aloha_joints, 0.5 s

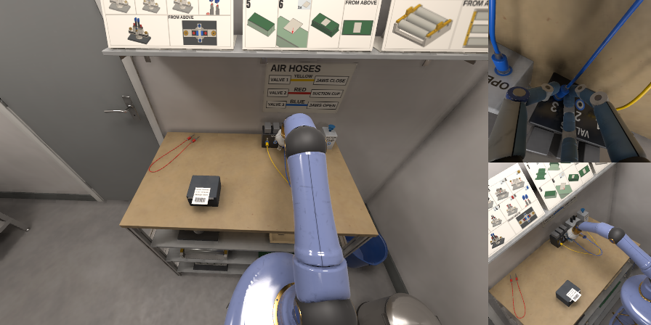R joints -7 53 -15 70 23 29 -106, 765 -14 46, 50 0 -87, 0 100 0, 8, tips 0 -25 145, 6 0 147, -4 1 146. Torso joints 530. Base. Camera 19 154 695, 68 3 -73, 4 -100 0
[-0.119, 0.932, -0.255, 1.220, 0.402, 0.513, -1.854, 0.06, 0.000, -0.025, 0.145, 0.006, 0.000, 0.147, -0.004, 0.001, 0.146, 0.530, 0.000, 0.000, 0.000]

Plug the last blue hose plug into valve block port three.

[-0.115, 0.939, -0.252, 1.206, 0.403, 0.514, -1.859, 0.15, 0.000, -0.030, 0.145, 0.007, 0.004, 0.147, -0.017, 0.009, 0.150, 0.530, 0.000, 0.000, 0.000]
